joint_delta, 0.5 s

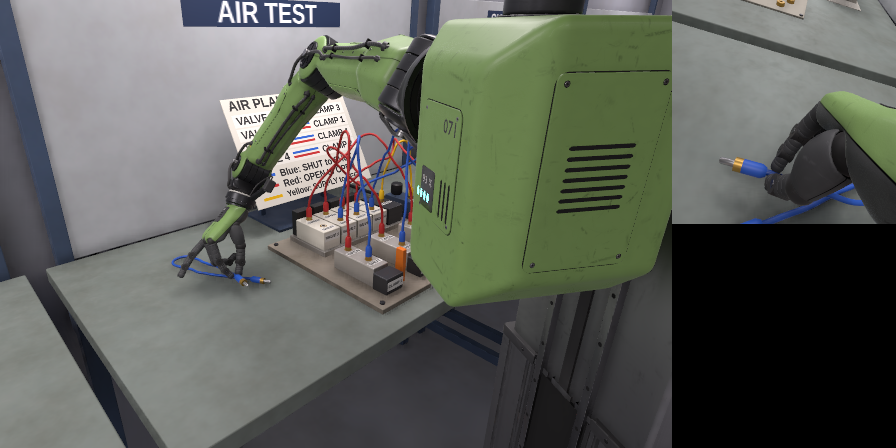R joints -59 99 74 41 90, 339 -509 888, -18 25 -95, 92 37 -8, 0, tips 20 38 124, 21 56 125, 6 33 91, -18 144 97. Torso joints 750. Base. Camera 300 370 1361, -19 -90 -39, -98 20 0

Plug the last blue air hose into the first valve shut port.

R530454513492568501t500504499i500496499m500500500r500499500 B500500500
